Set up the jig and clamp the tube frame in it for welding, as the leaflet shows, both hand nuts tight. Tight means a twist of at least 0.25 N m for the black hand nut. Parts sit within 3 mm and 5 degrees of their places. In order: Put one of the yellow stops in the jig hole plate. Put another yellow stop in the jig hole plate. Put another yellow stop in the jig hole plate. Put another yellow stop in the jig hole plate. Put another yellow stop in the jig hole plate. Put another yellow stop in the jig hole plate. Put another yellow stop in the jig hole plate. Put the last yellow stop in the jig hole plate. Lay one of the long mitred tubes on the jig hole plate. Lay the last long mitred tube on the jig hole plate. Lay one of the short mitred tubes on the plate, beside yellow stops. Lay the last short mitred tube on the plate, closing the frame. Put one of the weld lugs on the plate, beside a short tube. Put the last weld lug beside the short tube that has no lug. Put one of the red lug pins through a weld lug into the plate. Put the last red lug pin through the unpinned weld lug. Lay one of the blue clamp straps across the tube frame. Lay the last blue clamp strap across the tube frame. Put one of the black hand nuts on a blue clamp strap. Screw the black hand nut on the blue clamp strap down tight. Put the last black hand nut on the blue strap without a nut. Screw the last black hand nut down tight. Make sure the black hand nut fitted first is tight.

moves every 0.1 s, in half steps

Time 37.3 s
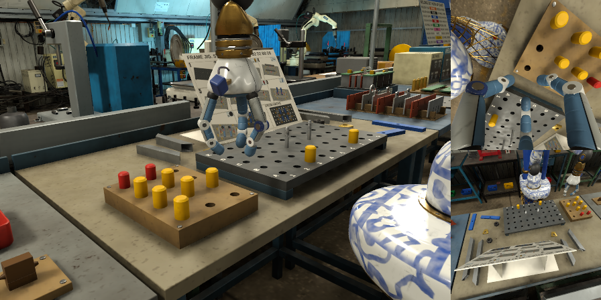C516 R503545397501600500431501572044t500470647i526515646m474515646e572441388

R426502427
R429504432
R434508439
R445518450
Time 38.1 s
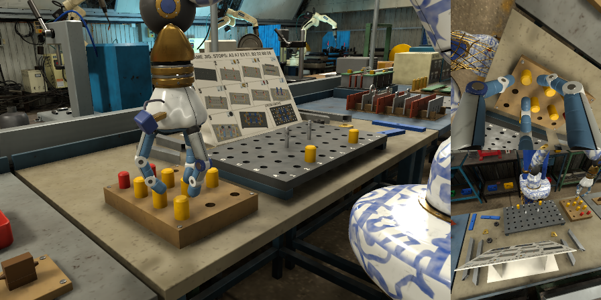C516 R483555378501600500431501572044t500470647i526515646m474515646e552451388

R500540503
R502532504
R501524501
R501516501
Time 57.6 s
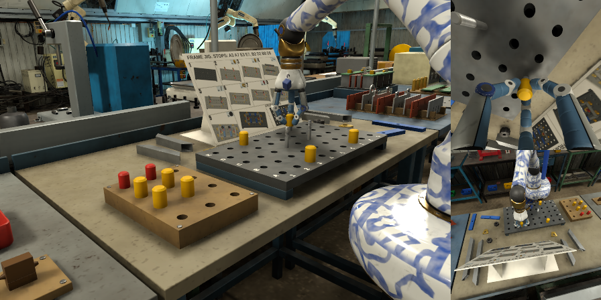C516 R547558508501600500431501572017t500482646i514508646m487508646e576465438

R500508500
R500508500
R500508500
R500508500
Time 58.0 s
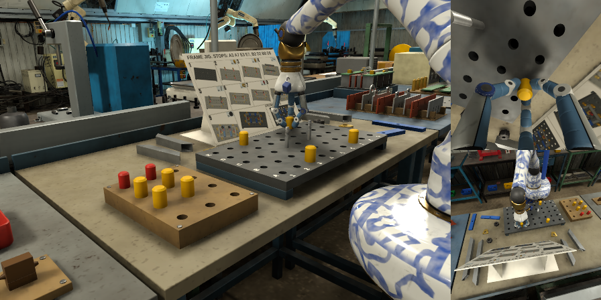C516 R547560508501600500431501572017t500482646i514508646m487508646e576466438

R500508500t500523487i479486486m523482483
R500508500
R500508500
R500506500
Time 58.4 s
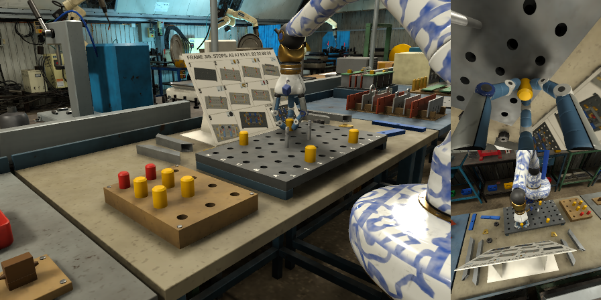C516 R547562508501600500431500572017t500482646i514508646m487508646e576466439

R500508500
R500510500
R500500500
hold
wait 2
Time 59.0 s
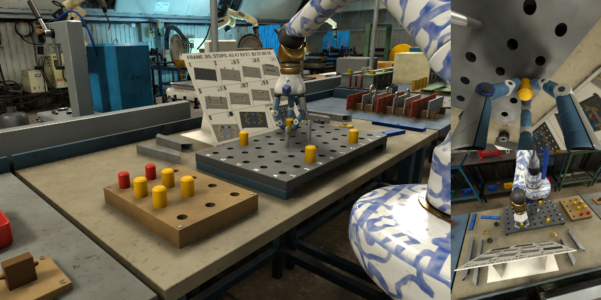C516 R547562508501600500431501572017t500482646i514508646m487508646e576466439

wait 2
Rt500517491i484489490m518486488
Rt500506498i494496498m506495497
Rt500499500i501500500m499500500
Rt500499500i501501500m499501500
R501502501t500499499i501501499m499501499
Rt500498500i502501500m498501500
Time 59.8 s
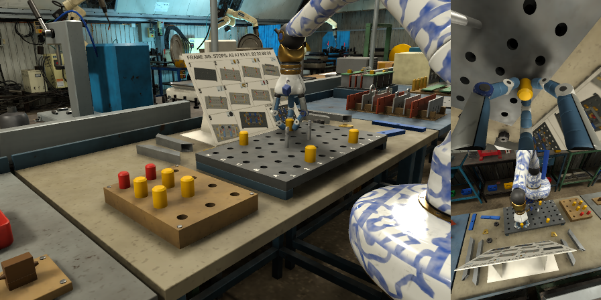C516 R547562508501600500431501572022t500479646i516510646m485510646e576466439

Rt500495500i506503500m494503500
Rt500489500i511506500m490505500
Rt500492500i509505500m491505500
Rt500496500
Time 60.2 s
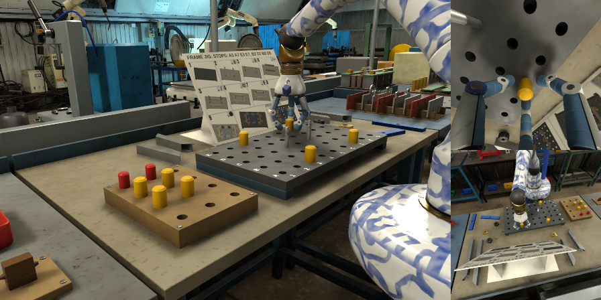C516 R547562509501600500431501572043t500470646i525515646m476514646e576467439

hold
hold
R500498500
R500488500
R500476497
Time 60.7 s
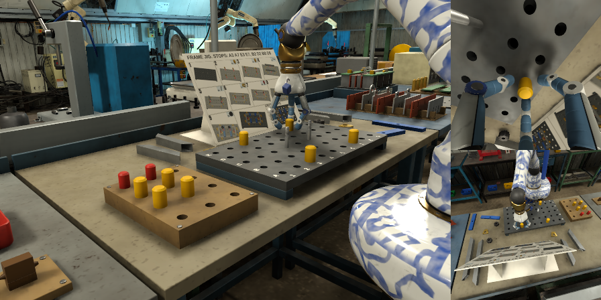C516 R547560509501600500431501572045t500470646i526515646m474515646e576466439

R500462497
R500450497
R497438492
R488434481
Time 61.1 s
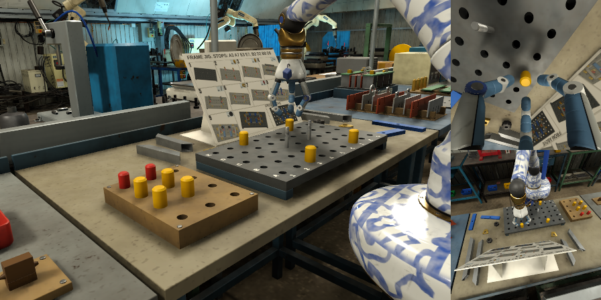C516 R546549507500600500431500572045t500470646i526515646m474515646e577463436

R471450455
R456472430
R451488414
R449496410
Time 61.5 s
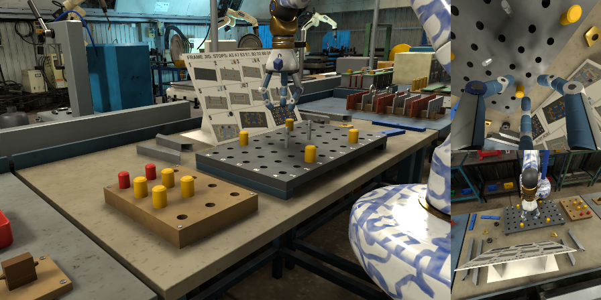C516 R538544493500600500431500572045t500470646i526515646m474515646e576455426

R448500412
R447500413
R448500412
R451498412
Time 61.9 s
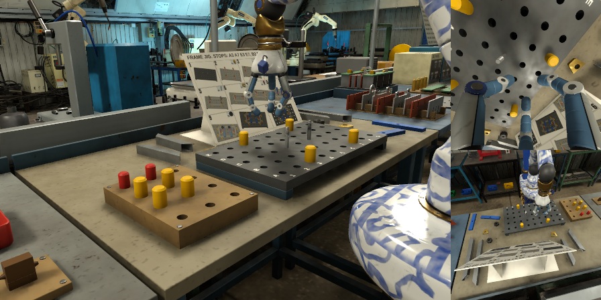C516 R527544474501600500431500572045t500470646i526515646m474515646e574450416

R449498410
R448500412
R448500412
R450498413
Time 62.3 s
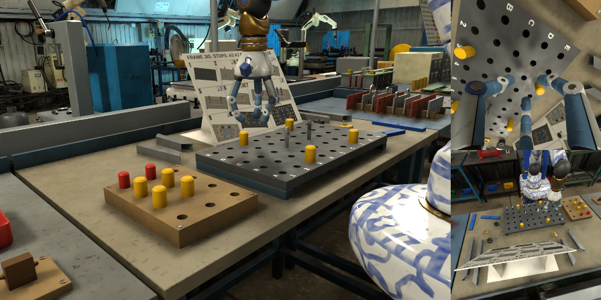C516 R516544456501600500431500572045t500470646i526515646m474515646e572446408

R450498413
R448500414
R448500414
R448498414
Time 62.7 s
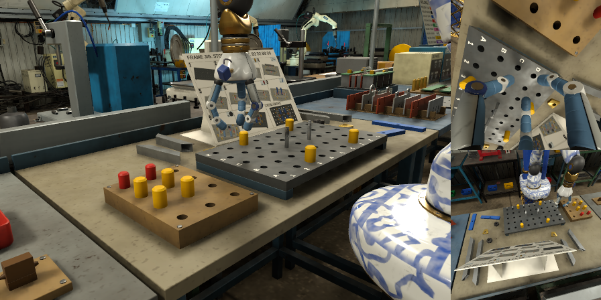C516 R505544438501600500431500572045t500470646i526515646m474515646e569445402

R451498414
R452498413
R451500412
R450500413
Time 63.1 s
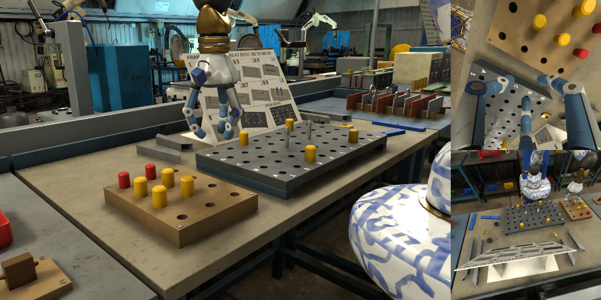C516 R495544420501600500431500572045t500470646i526515646m474515646e565446397

R451502414
R453502419
R456510427
R460522437
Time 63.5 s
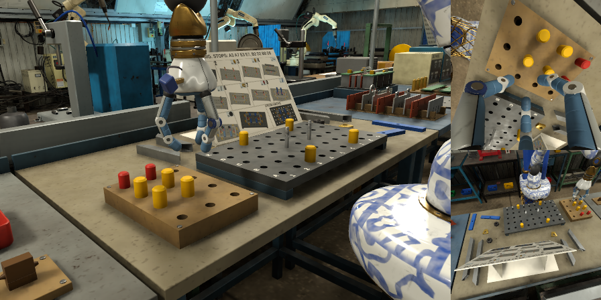C516 R485545404501600500431501572045t500470646i526515646m474515646e558448394

R474540457
R489552476
R498556490
R500550494
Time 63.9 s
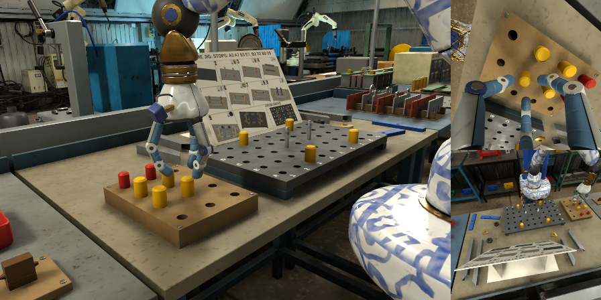C516 R482556399501600500431501572045t500470646i526515646m474515646e552451393

R499542499
R499534501
R500524503
R500516500
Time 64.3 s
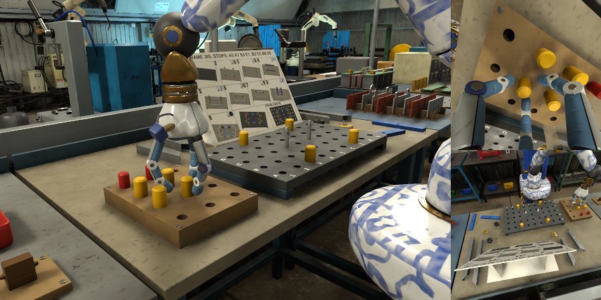C516 R482563399501600500431501572045t500470646i526515646m474515646e549453394

R500508500
hold
hold
hold
Rt500504500i497498500m504498500
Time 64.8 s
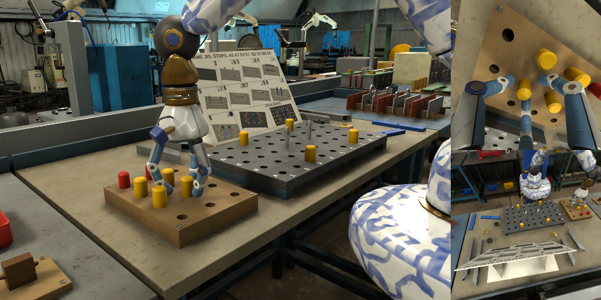C516 R482563399501600500431501572045t500470646i526515646m474515646e549454394

hold
Rt500504500i497498500m504498500
Rt500504500i496498500m504497500
Rt500504500i497498500
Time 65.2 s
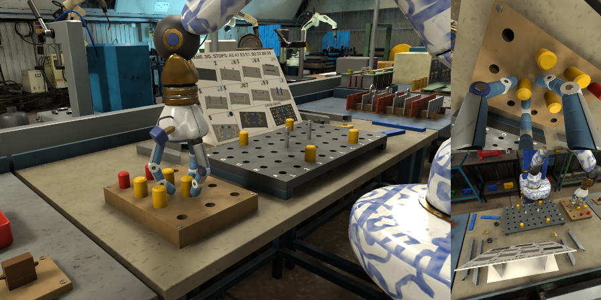C516 R482563399501600500431501572034t500475646i522513646m479512646e549454394

Rt500504500i497498500m504497500
Rt500504500i496498500m504498500
Rt500504500m504498500
Rt500499500i496498500m504498500
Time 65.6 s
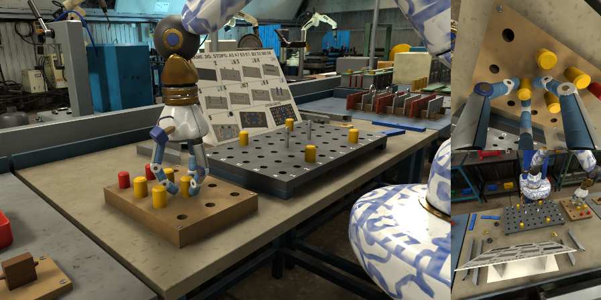C516 R482563399501600500431501572025t500480646i518511646m483510647e549454394

Ri496498500m504498500
Ri496498500m499500500
Ri496498500m499500500
Ri496497500
Ri496497500
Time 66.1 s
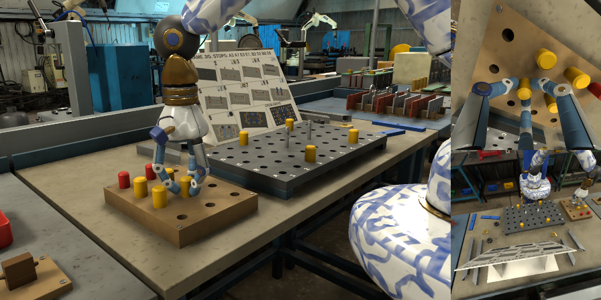C516 R482563399500600500431501572023t500477646i514509647m483509647e549454394

Rt500507497i492495495m510494495
Rt500513494i485491490m518490490
Rt500512495m516491491
Rt500514494i485491490m517490490
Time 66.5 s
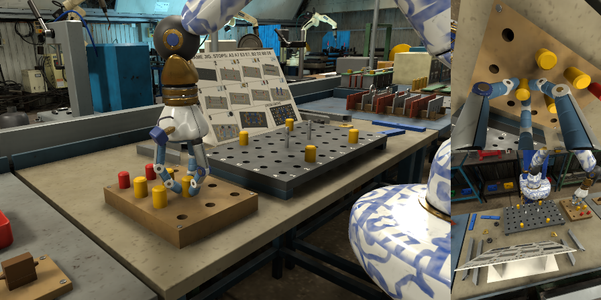C516 R482563399501600500431501572017t500479645i511506645m486508646e549454394

hold
hold
R501490501
R501480501
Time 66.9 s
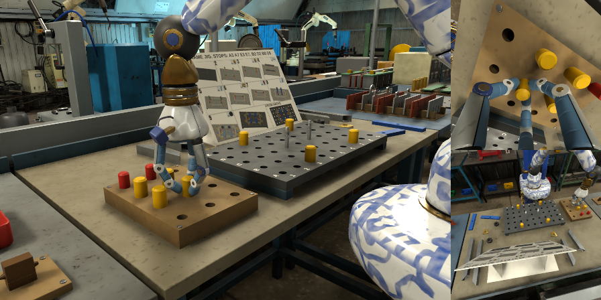C516 R482563399501600500431501572017t500479645i511506645m486508646e549454394

R503470500
R501464499
R500452500t500514494i484491490m517488489
R501442501t500516493i482490488m520487487
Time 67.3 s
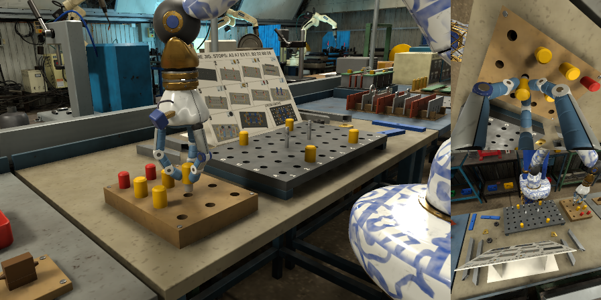C516 R482555399500600500431500572017t500479645i511506645m486508646e552451393

R513438509t500518491i479488486m522486485
R526444522t500519490i479487484m523485483
R547464540m523485484
R563486555i479488485
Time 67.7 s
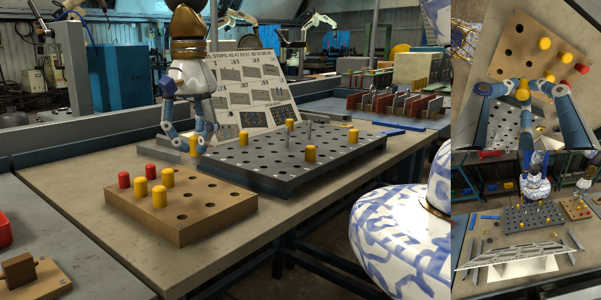C516 R488545403500600500431500572016t500480645i511506645m487508645e560447393

R574496565
R577496567
R577498567
R578498566
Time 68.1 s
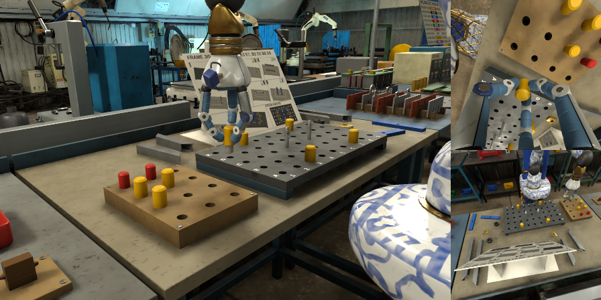C516 R503544417500600500431500572016t500480645i510506645m487508645e571442393

R576500565
R575498563
R568498559
R560498553
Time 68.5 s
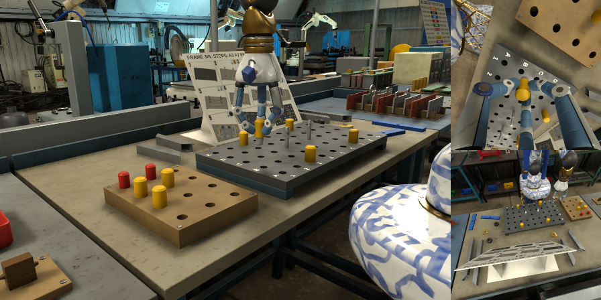C516 R519544430500600500431500572016t500480645i510506645m487508645e579440392

R551502544
R544508538
R531522526
R518534513
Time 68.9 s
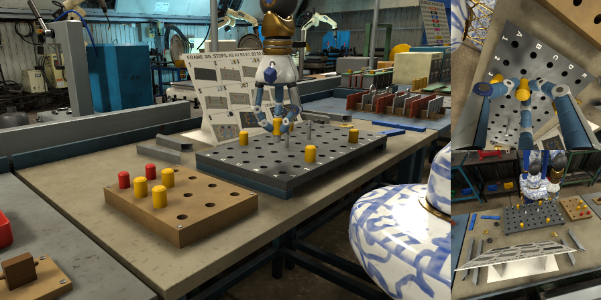C516 R528547438500600500431500572016t500480645i510506645m487508645e581440393

R507538504
R503534500t500519490i480488486m522484484
R501524499
R501516499
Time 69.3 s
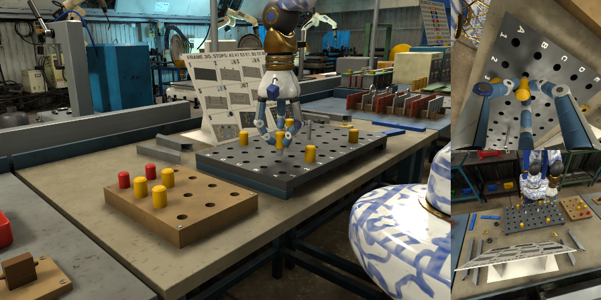C516 R529554438501600500431501572016t500480645i510506645m486508645e579441396

R501508499
hold
hold
hold
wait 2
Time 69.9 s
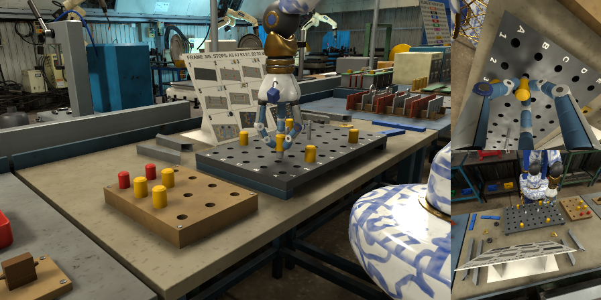C516 R529555438501600500431501572016t500480645i510506645m486508645e578441396

R499500499501500499500
hold
R497502497503500497500
R497502500501500496500i481488487
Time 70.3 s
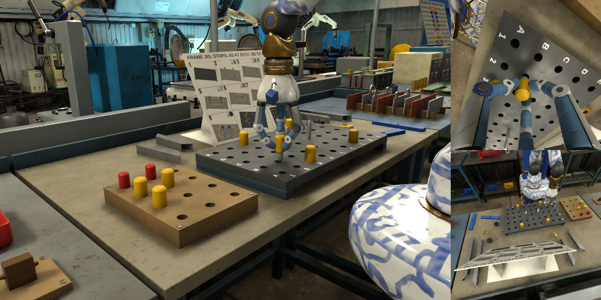C516 R529555438502600501431501572016t500480645i510506645m486508645e578441396

R496502499501500496500
R497502500501500496500
R499500499
R499502499503500497500
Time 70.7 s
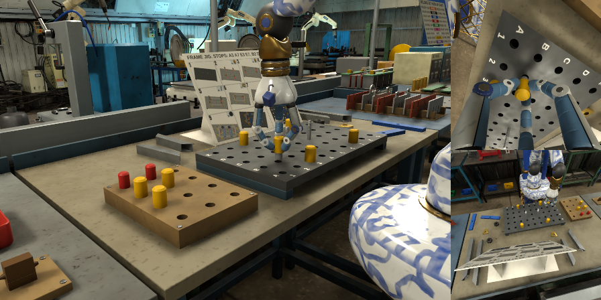C516 R528556438505600502431502572016t500480645i510506645m487508645e576441397

R499502499503500497500
R499506499
R499508499
R499510499t500520490m522483483
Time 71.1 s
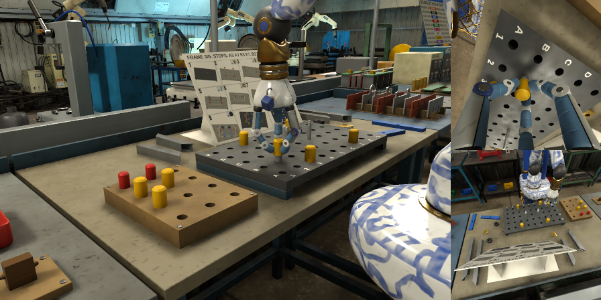C516 R528557437506600503431502572016t500480645i510506645m487508645e575442397

R500508500
R500508500
R500510500
R500510500
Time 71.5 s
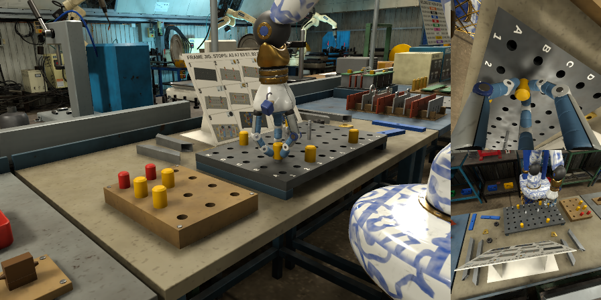C516 R528560437506600503431502572016t500480645i510506645m486508645e574442398

R500510500
R500510500
R500510500
R500508500i482487487
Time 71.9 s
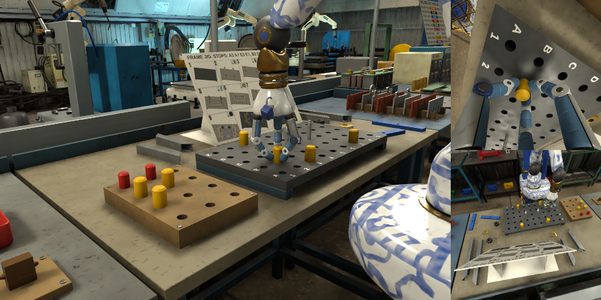C516 R528562438506600503431502572016t500480645i510506645m486508645e573443399

R500508500
R500510500
R500498500i483488488
hold
